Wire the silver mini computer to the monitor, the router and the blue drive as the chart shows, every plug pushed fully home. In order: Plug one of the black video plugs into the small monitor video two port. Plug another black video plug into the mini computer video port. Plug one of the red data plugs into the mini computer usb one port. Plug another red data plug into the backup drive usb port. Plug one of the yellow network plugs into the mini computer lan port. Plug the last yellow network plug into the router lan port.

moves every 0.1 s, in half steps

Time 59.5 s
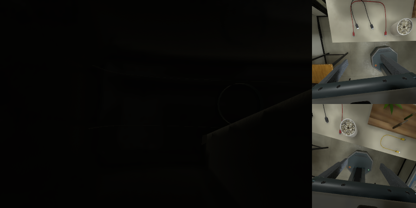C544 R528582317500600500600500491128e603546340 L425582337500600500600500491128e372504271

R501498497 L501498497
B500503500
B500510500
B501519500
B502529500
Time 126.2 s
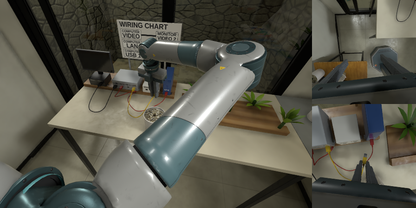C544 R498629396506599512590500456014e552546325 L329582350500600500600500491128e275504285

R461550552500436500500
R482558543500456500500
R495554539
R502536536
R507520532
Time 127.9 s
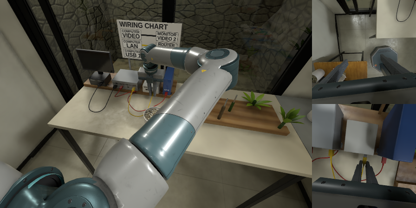C544 R497640410503599513598500479014e544555335 L329582350500600500600500491128e275504285

R505498515
R506498519
R507498521
R507498521
R508498523504500500500
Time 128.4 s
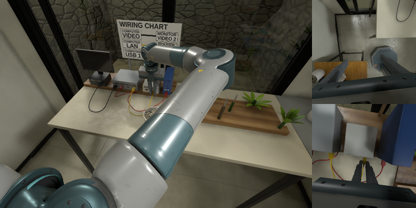C544 R497640413503599512598500479013e543555336 L329582350500600500600500491128e275504285

R505498517
hold
R504498509
R504498505
R502498499
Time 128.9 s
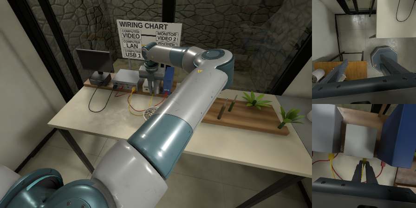C544 R497640413503599512598500479013e542556336 L329582350500600500600500491128e276504285

R501498497
R501498497
hold
hold
hold
hold
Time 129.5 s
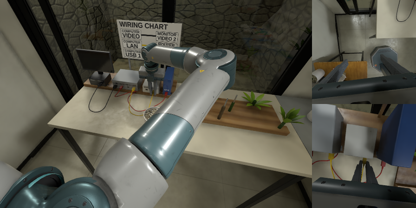C544 R497640413503599513598500479013e543555336 L329582351500600500600500491128e275504285

R501498502500500500514
R501498502500500500510
hold
hold
R501494497
R502480495
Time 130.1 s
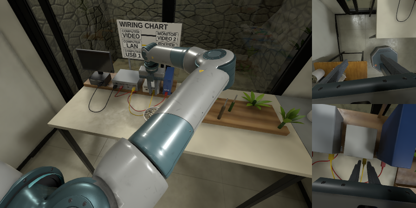C544 R497640414503599513598500479023e543555336 L329582350500600500600500491128e275504285

R500462491
R498440481e504466489
R494422470500500500506e506454484
R490410452
R487402434500500500523
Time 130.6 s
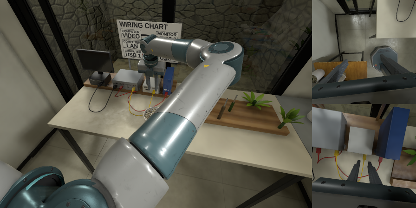C544 R496628410503599514598500479029e545549333 L329582350500600500600500491128e275504285

R485404419
R483410411500500500517
R483420409
R484430413498500501511
R486440423e514464468
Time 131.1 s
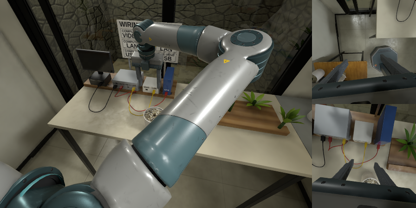C544 R493611393503599515598500479080e551539323 L329582350500600500600500491128e275504285

R488448433
R489458444
R490466452
R493478468
hold
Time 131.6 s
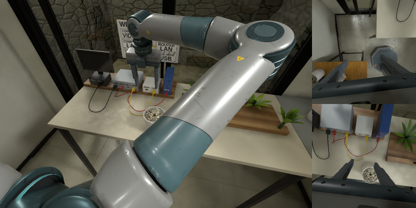C544 R491603383503599514598500479080e554534318 L329582350500600500600500491128e275504285

hold
hold
hold
hold
hold
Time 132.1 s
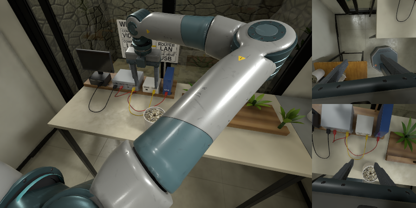C544 R491602382503599514598500479080e554534318 L329582350500600500600500491128e275504285

hold
hold
hold
hold
hold
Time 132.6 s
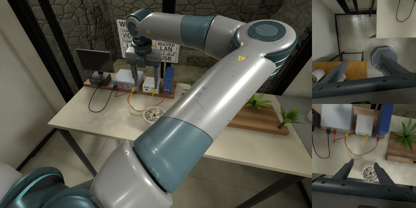C544 R491602382503599513598500479080e554534318 L329582350500600500600500491128e275504285

done
